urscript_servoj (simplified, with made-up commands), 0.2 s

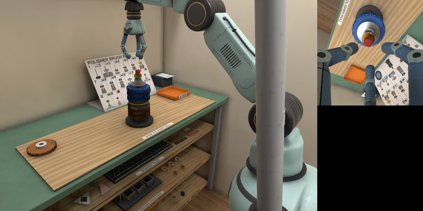R joints 1 29 45 0 96 -1, 566 -13 341, 0 -1 -100, 100 -1 0, 44, tips 0 -30 147, 26 15 147, -26 15 147. Torso joints 204. Base. Camera -181 671 535, 61 -68 -40, -75 -67 0
servoj([0.0212, 0.4977, 0.7829, -0.0034, 1.6814, -0.0104])
rq_move(176)
set_thumb([0.000, -0.030, 0.147])
set_index([0.026, 0.015, 0.147])
set_middle([-0.026, 0.015, 0.147])
set_torso([0.204])
set_base([0.000, 0.000, 0.0000])

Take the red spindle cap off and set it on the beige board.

servoj([0.0350, 0.4717, 0.9064, -0.0007, 1.5840, -0.0240])
rq_move(175)
set_middle([-0.027, 0.015, 0.147])
set_base([0.000, 0.000, -0.0001])
